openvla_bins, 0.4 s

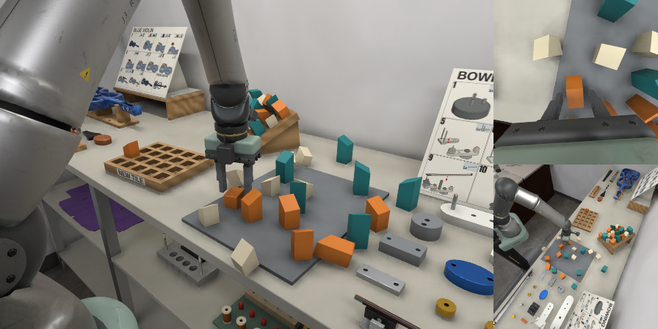R -25 52 763, 4 91 41, 92 12 -37, 50. Base. Camera 406, -4 -91 -41

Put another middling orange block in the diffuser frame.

154 100 105 129 148 137 116 128 128 128
